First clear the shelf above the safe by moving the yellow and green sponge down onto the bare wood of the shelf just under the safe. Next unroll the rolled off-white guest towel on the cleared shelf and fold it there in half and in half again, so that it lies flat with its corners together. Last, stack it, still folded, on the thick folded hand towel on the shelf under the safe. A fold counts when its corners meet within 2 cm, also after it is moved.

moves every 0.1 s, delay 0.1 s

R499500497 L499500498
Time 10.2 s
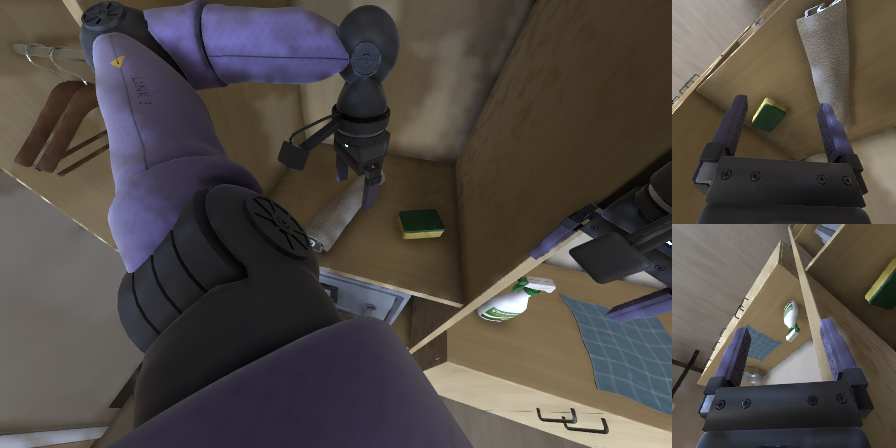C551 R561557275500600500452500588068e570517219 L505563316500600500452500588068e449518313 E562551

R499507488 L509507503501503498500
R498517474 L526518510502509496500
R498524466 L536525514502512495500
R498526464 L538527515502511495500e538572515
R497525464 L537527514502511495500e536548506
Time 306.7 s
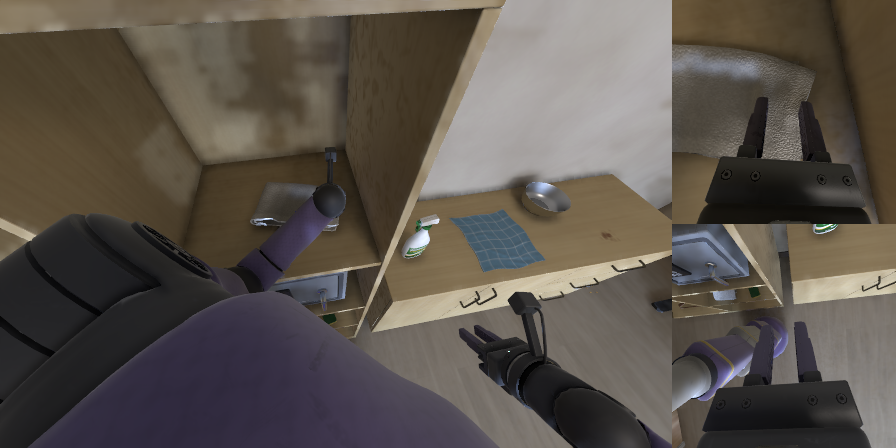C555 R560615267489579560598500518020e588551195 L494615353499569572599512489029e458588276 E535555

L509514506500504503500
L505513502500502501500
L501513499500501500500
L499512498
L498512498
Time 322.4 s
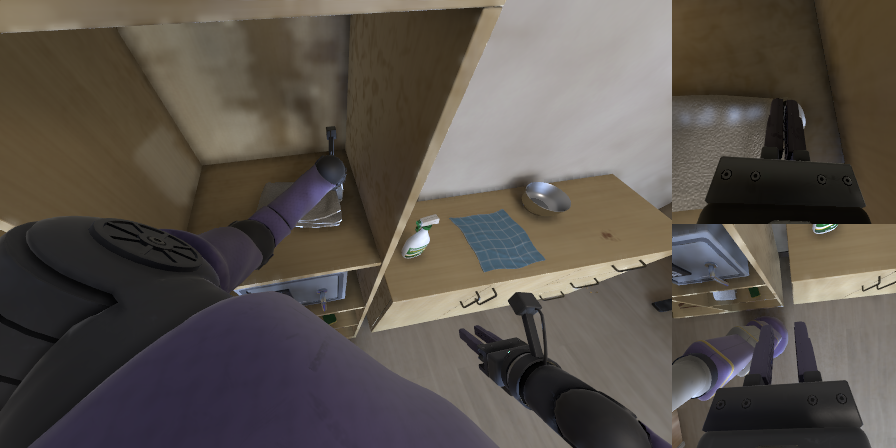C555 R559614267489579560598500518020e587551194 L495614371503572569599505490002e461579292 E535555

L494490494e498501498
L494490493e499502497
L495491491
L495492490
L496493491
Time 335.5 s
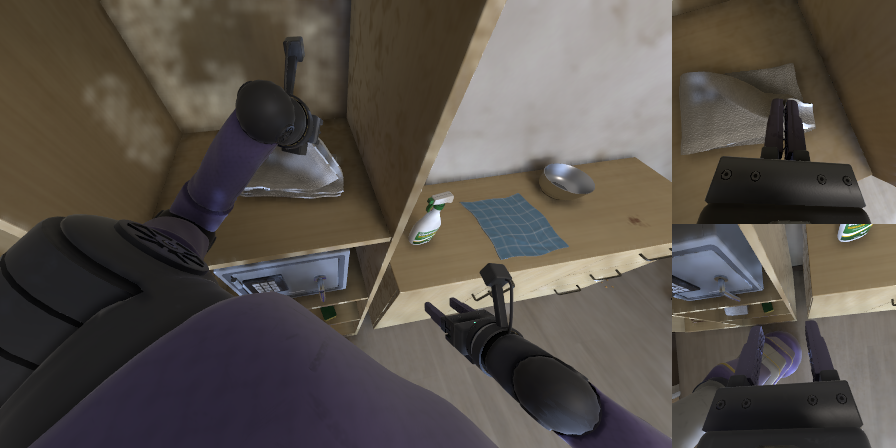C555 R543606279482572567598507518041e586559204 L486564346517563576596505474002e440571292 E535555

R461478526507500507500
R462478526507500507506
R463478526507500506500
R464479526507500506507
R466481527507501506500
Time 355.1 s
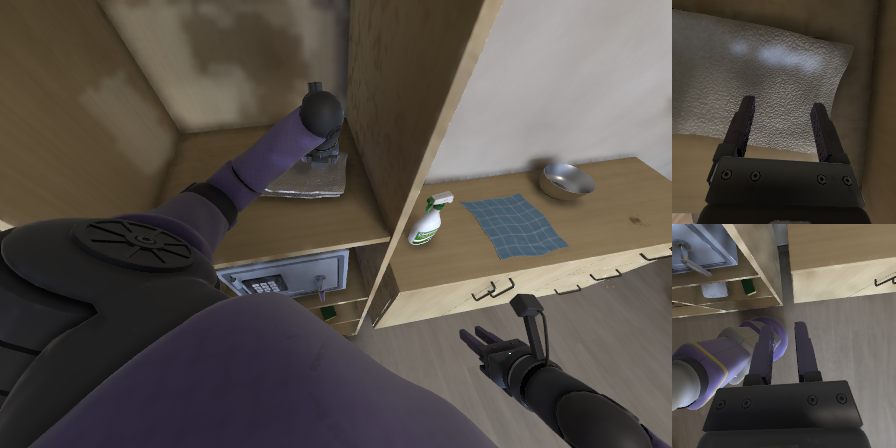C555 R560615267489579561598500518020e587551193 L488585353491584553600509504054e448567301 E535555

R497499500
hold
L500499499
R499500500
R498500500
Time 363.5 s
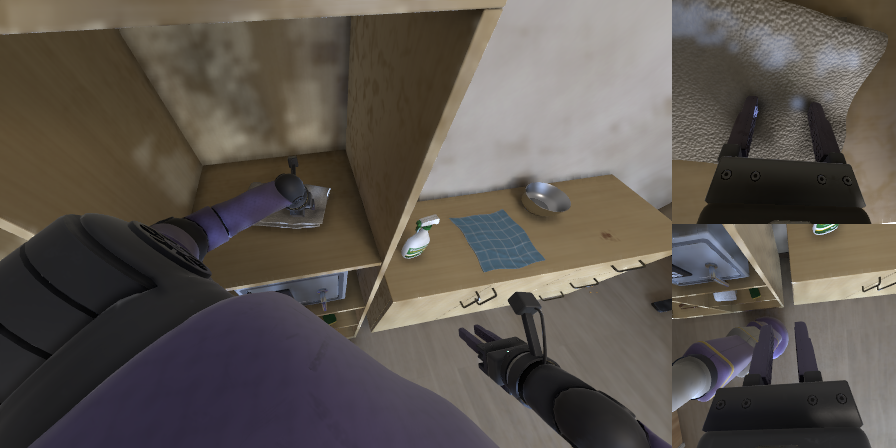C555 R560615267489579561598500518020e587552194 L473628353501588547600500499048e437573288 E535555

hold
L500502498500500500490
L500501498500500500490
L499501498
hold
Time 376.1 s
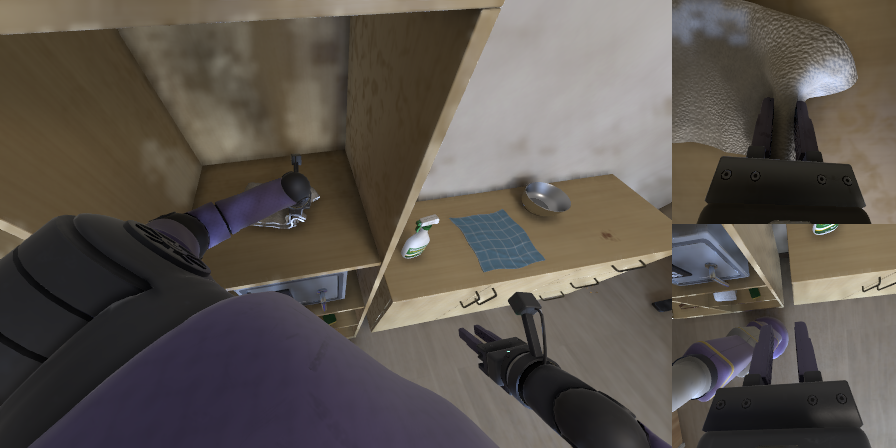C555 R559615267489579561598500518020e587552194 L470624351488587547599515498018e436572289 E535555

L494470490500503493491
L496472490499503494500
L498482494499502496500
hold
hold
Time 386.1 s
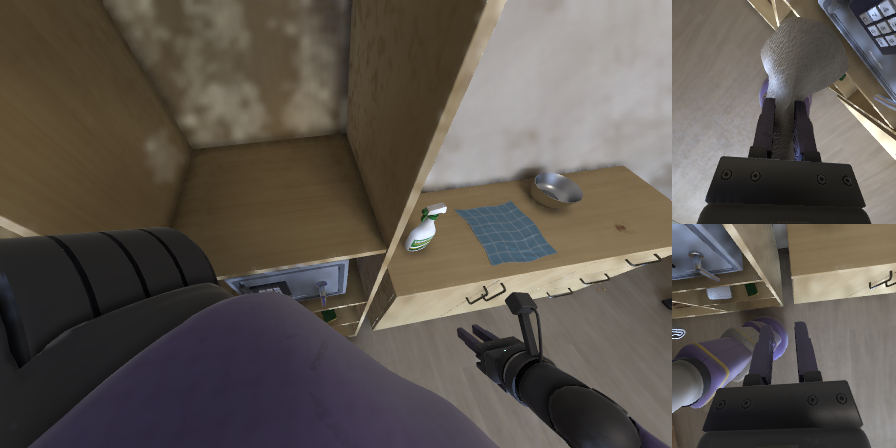C555 R560616268489579561598500518020e587553195 L444658266470593520568506573016e421572248 E535555

R499519499e500520500 L499519499e499520501
R499519499e500520500 L499520499e499520501
R499520499e500521500 L499520499e500520501
R499520499e500520500 L500519499e500520501
R499520499e500520500 L500520499e500520501
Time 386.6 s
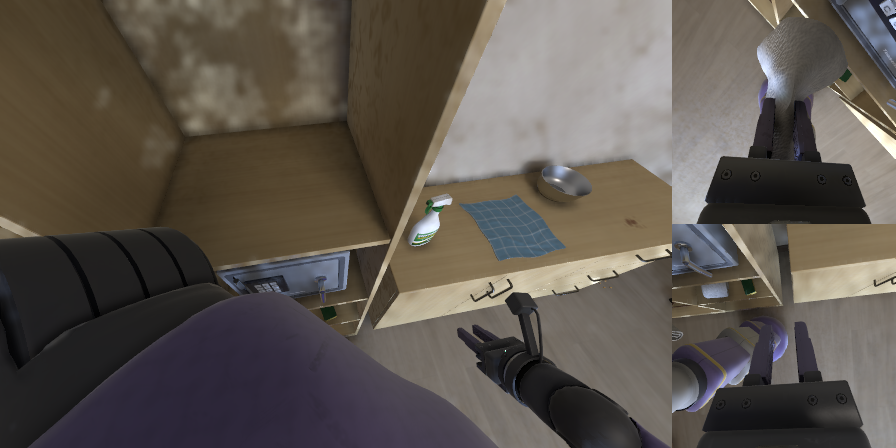C555 R560616268489579561598500518020e587553195 L443657265470593520568506573016e421572248 E535555

R499519499e500520500 L499520499e500520501
R499518499e500519500 L499518499e499519500
R500519499e500520500 L499520499e500519500
R499520499e500520500 L499520499e500520501
R499519499e500520500 L499519499e499519501
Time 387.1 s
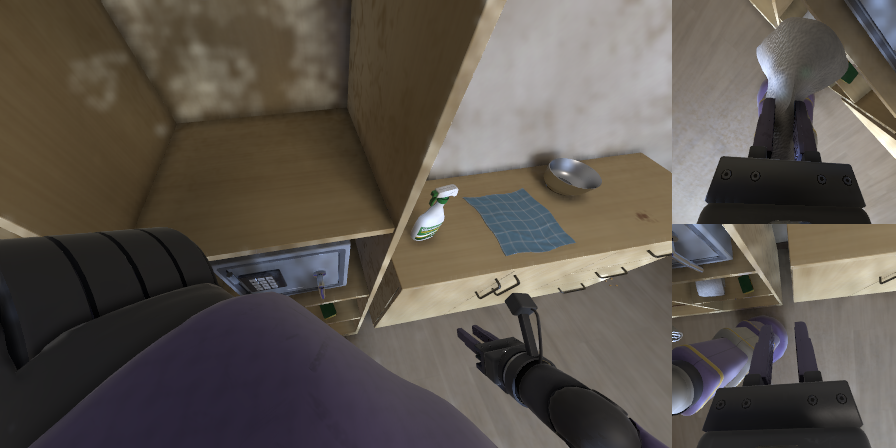C555 R560617268489579561598500518020e587553195 L443658265470593520568506573016e421572248 E535555

R499518499e500520500 L499518499e499519501
R499520499e500520500 L499520499e500520501
R499520499e500520500 L499520499e500520501
R499518499e500519500 L500518499e500519501
R500517499e500519500 L500518499e500518501
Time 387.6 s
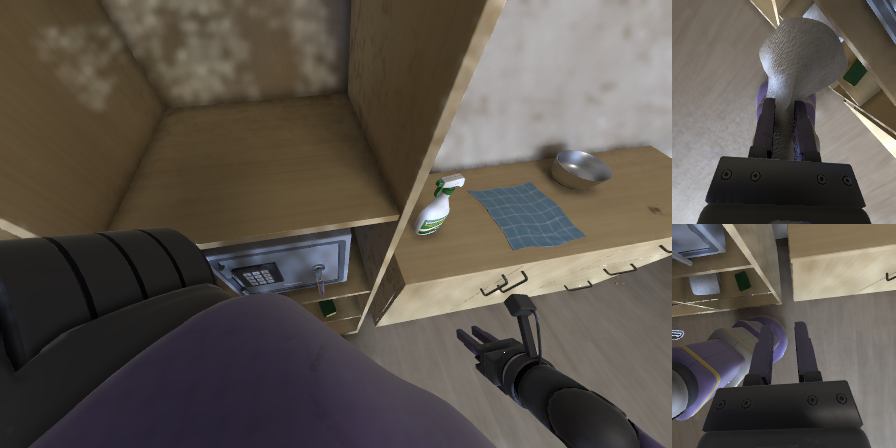C555 R559617267489579561598500518020e587553195 L443658265470593520568506573016e420572249 E535555

R500518499e500519500 L499518499e500518500
R499519499e500519501 L499519499e500519500
R499519499e501519501 L500519499e500519501
R499518499e500519500 L500519500e500519501
R499519499e500520500 L499519500e500519501
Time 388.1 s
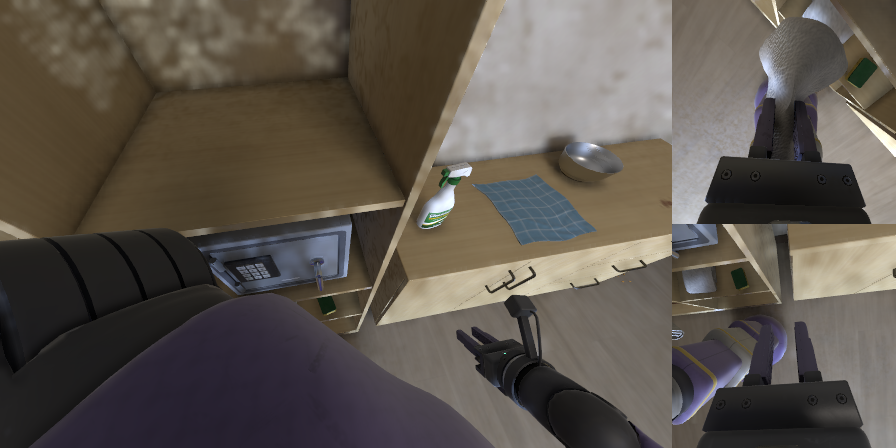C555 R559616267489579561598500518020e587553194 L443658264470593520568506573016e420572249 E535555

R499519499e500520500 L499519499e499519501
R499519499e500520500 L499519499e499519501
R500519499e500520500 L499519499e500519501
R500519499e500520500 L500519499e500519501
R499519499e501520501 L500519499e500519501
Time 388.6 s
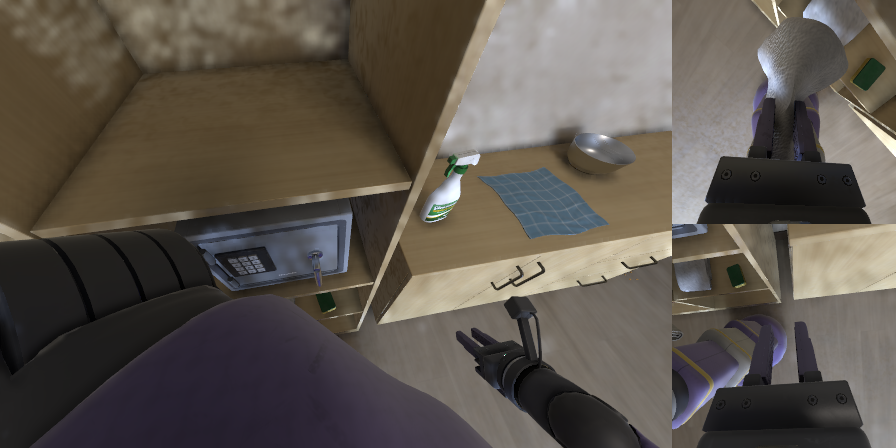C555 R559616267489579561598500518020e587553194 L442657264470593520568506573016e420571249 E535555

R499520499e501520501 L499520499e500519501
R499518499e500520500 L499519499e500519502
R499517499e501519500 L500517499e499518502
R500515499e501518500 L500514500e498516502
R500511499e501515499 L499512500e497513502
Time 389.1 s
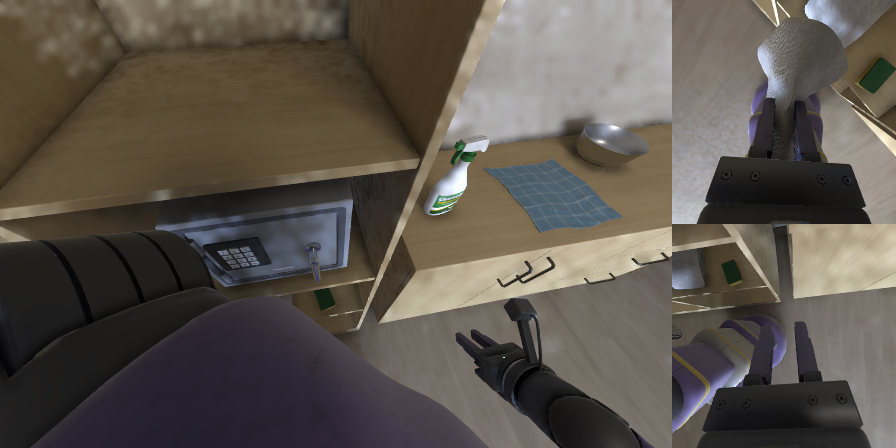C555 R558616266489579561598500518020e587553193 L442657263470593520568506573016e419571249 E535555

R499508499e501510500 L499509499e499509502
R499505500e500506501 L500505499e500505501
hold
hold
hold
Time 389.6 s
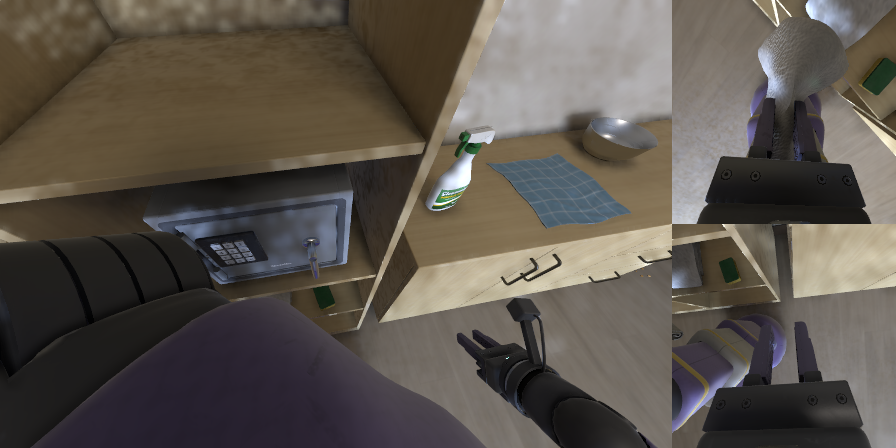C555 R558614265489579561598500518020e587552192 L442655263470593520568506573016e418570249 E535555

hold
hold
hold
hold
hold
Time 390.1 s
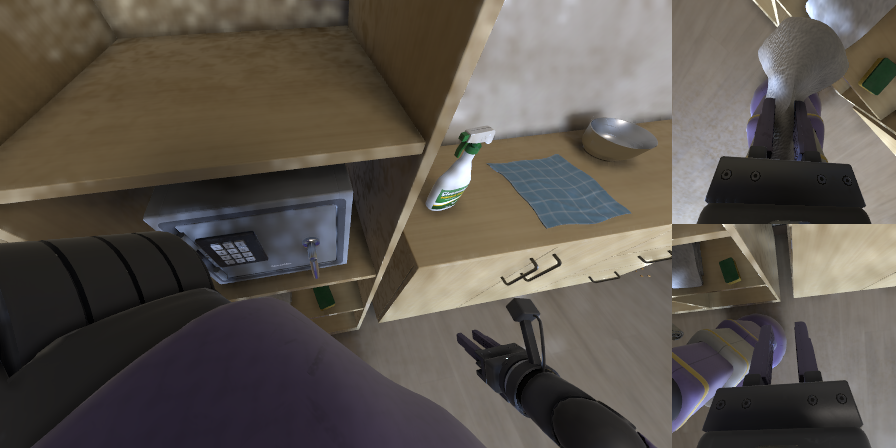C555 R558615265489579561598500518020e587552192 L442656263470593520568506573016e419570249 E535555

hold
hold
hold
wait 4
L498493502506494499500
L496487505512489498500
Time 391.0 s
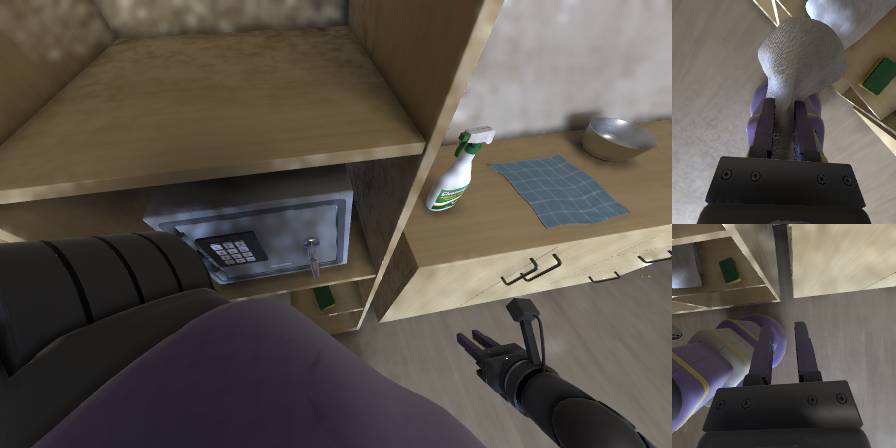C555 R558615265489579561598500518020e587552192 L442655263470593521567505574016e418570249 E535555

L495486506514488497500
L496486505514488497500
L496485505513488498500
L495485506514489498500
L495485506514489498500
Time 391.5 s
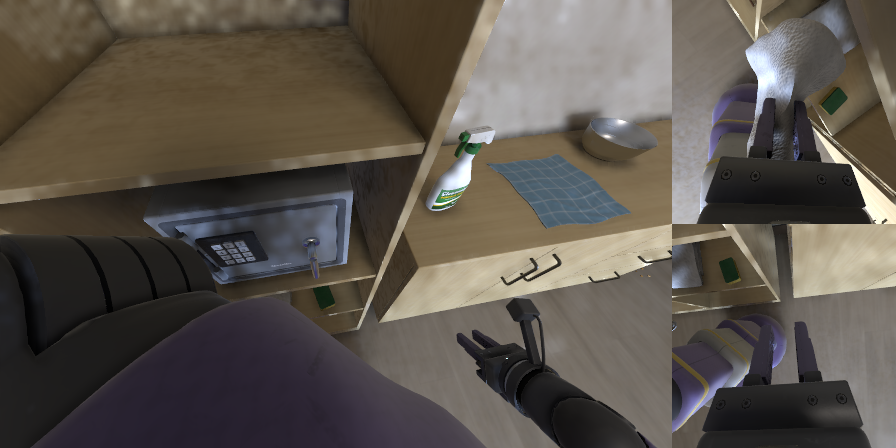C555 R558615265489579561598500518020e587552192 L440647266468587537548482586016e417566243 E535555

L496485505514488497500
L495485505514488497500
L495485505514489498500
L495485505514489498500
L496485504514488497500
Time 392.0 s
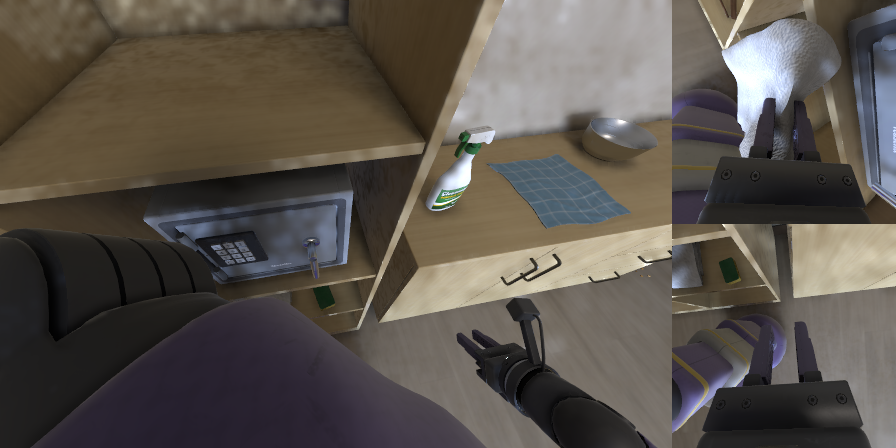C555 R558615266489579561598500518020e587552193 L437639270462577551528457586016e417563236 E535555

L495485504514488497500
L495485505514488498500
L495485505514489498500
L495485504514489498500
L495484504514488497500
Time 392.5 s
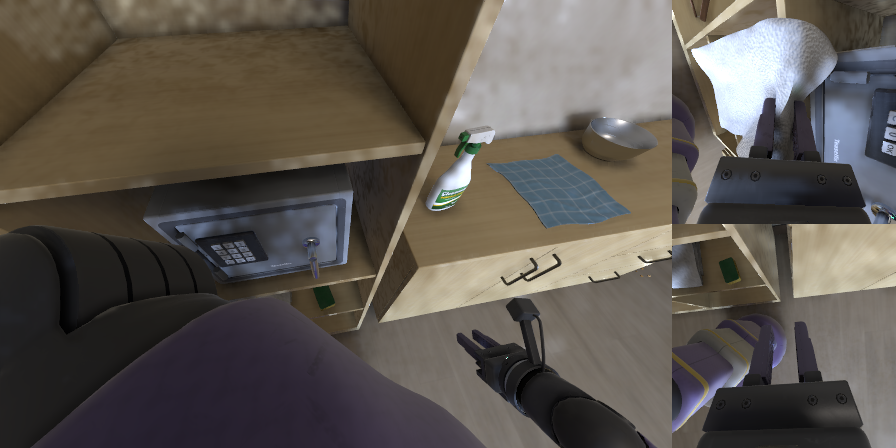C555 R558615266489579561598500518020e587552193 L435630273453564560507435575016e419562230 E535555

L495484504514488497500
L495485504513489498500
L495486504513490498500
L496491502508493498500
R499499499 L498497500503498499500
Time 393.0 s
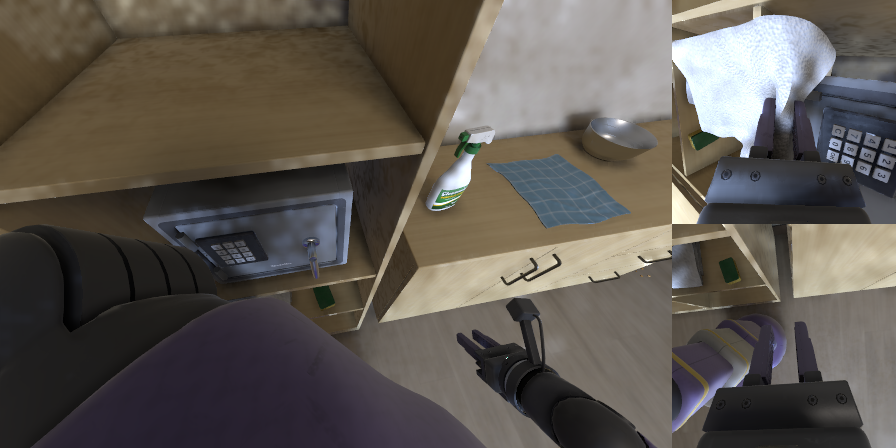C555 R558615266489579561598500518020e586552193 L433623275443552563491419558015e422562225 E535555

L499500500501500500500
hold
hold
hold
hold
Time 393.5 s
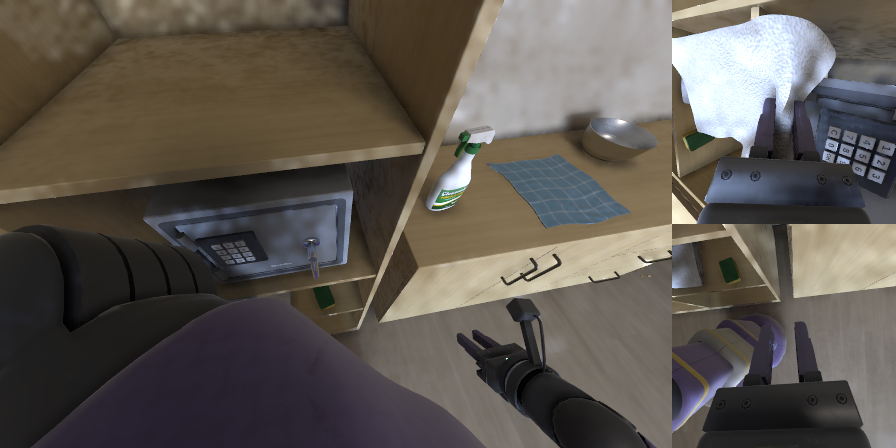C555 R558615265489579561598500518020e587552192 L432622275442551563489418556015e422562225 E535555

hold
hold
hold
hold
hold
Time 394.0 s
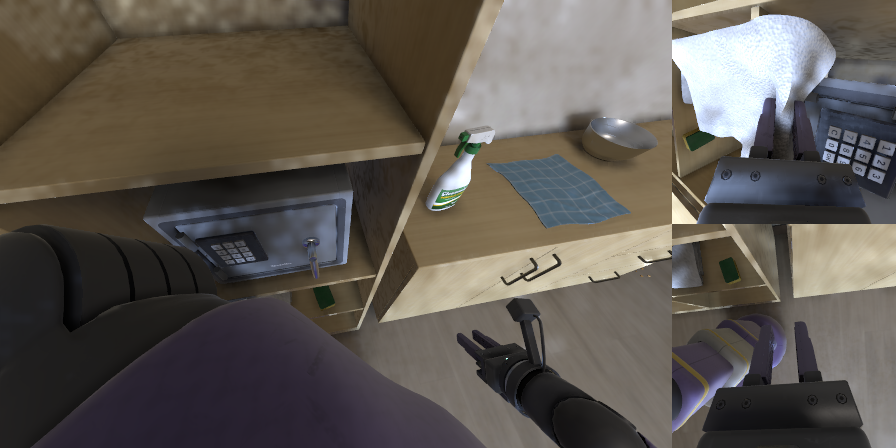C555 R558615265489579561598500518020e586552192 L432622275442551563489418557015e422562225 E535555

hold
R499501499 L499501499
R499504499e500505500 L499504499e501504499
R499508500e500509500 L500507500e502508496
R500511500e501513500 L500511500e504511494
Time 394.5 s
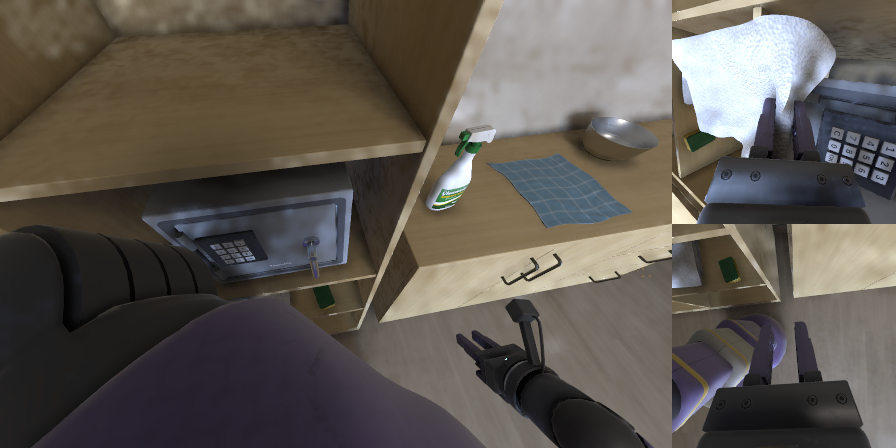C555 R558615265489579561598500518020e586552192 L432622275442551563489418557015e422562224 E535555

R500515499e501516500 L499515499e504514494
R499519499e501519500 L499519499e504517495
R499521500e500522501 L499522500e505520496
R499525500e500524501 L499525500e506522496
R499525499e500524501 L500525499e506522497
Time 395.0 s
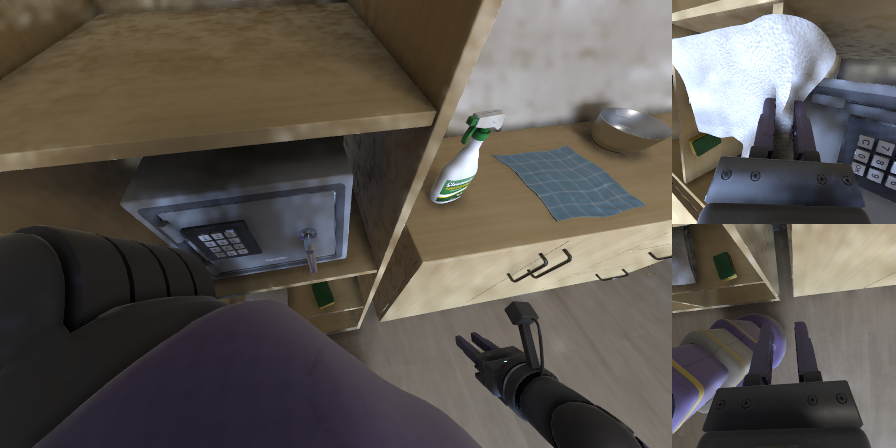C555 R557615264489579561598500518020e586551192 L431623274442551563489418557015e424560221 E535555

R499521499e501521501 L500521499e504519497
R499521499e501521501 L499521500e504519498
R499519499e501520500 L499519500e503518498
R499519500e501520500 L499519499e503518498
R499520500e501521501 L499520499e503518498
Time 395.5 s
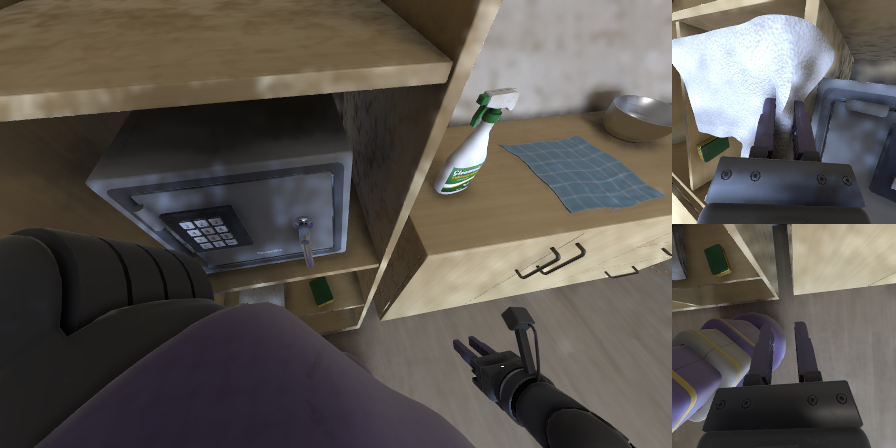C555 R556616263489579561598500518020e585552191 L431623273442551563489418557015e425560218 E535555

R499521499e501521501 L499521499e504519498
R499519499e501521500 L499520499e503518498
R499519499e501521500 L500520500e503519499
R499521499499500500500e501522501 L500521500e504519499
R500520500e501521501 L499520500e504518499
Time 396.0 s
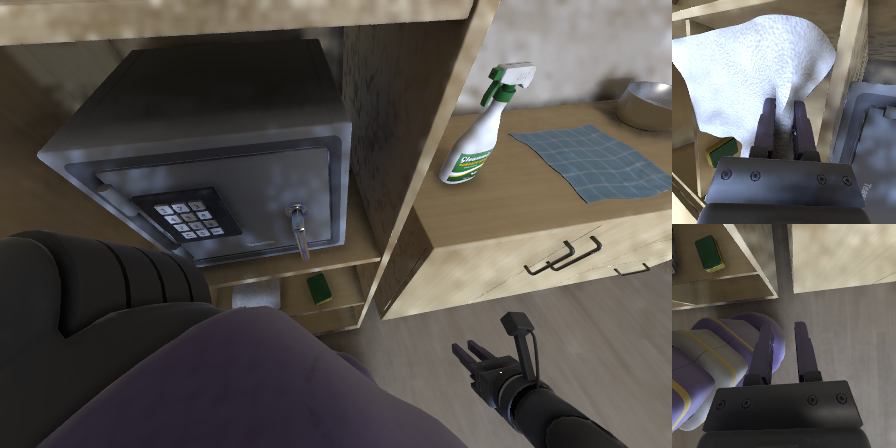C555 R555616261489579560598500518020e585552189 L430623271442551563489418557015e426559216 E535555

R500519500e501520500 L499519499e503517499
R499518499e501519500 L499518499e503516499
R499518499e501519500 L499518500e503516499
R499519500e501519501 L499519500e504518499
R499519500e501519501 L500519499e504517499
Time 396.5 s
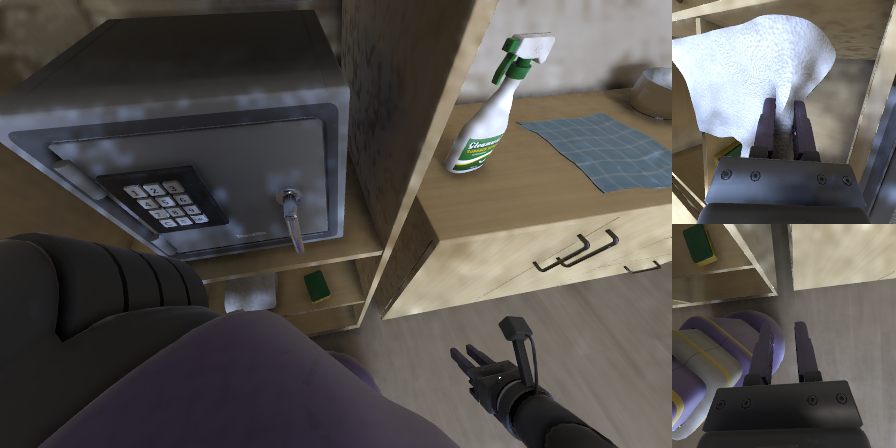C555 R554616259489579560598500518020e584552188 L428624269442551563489418557015e427558213 E535555

R499517500e501518500 L500517499e503516499
R499516499e502518500 L499517500e503515499
R499519499e502520501 L499519500e504518499
R500521500e501522501 L499521499e504519500
R499519500e501521501 L500520500e504518500
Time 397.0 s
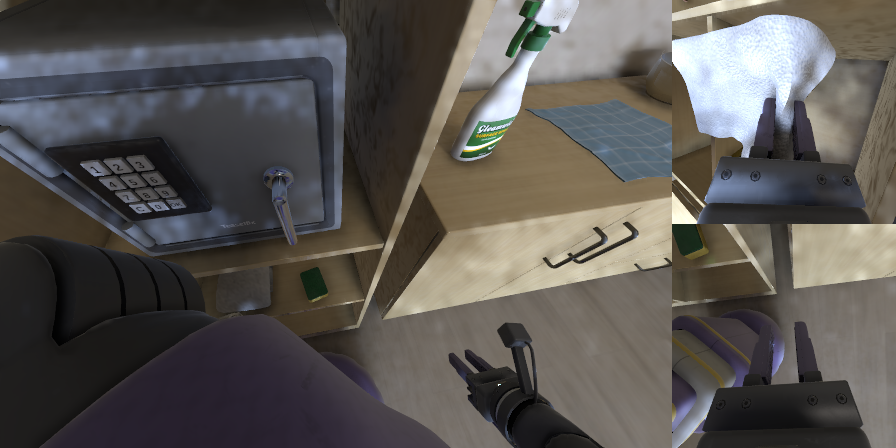C555 R553616258489579560598500518020e583553186 L427623268442551563489418557015e428557211 E535555

R499518500e501519501 L500519500e504517499
R499518500e501519501 L499518500e505516499
R499518499e501519501 L499518499e505516499
R499518499e502519501 L499519499e505517499
R500518500e502519500 L499518500e505516499
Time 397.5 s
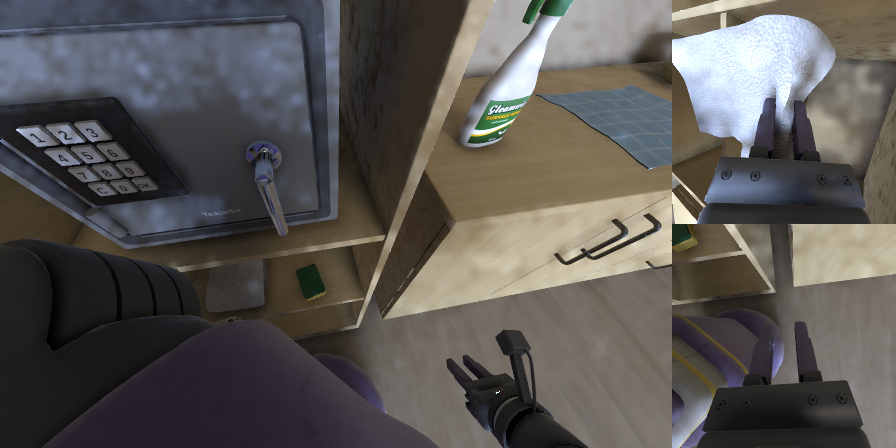C555 R551616255489579560598500518020e582553184 L425623265442551563489418557015e428556209 E535555

R500515500e502518500 L500516500e505514498
R499511500501500500500e502515500 L500512500e505511497
R499507500e501510500 L499508500e505507497
R499503500 Le506504497
hold
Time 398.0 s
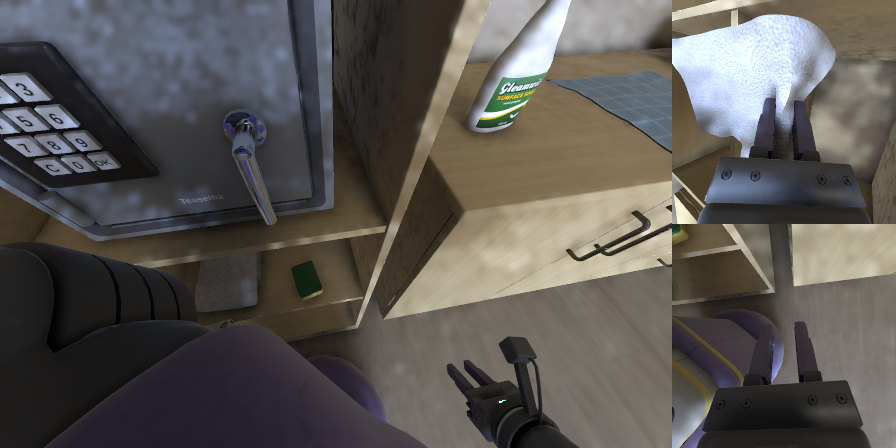C555 R550613253489579561598500518020e582551182 L424621263442551563489418557015e429553205 E535555

hold
hold
hold
hold
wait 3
R488503506502504505500
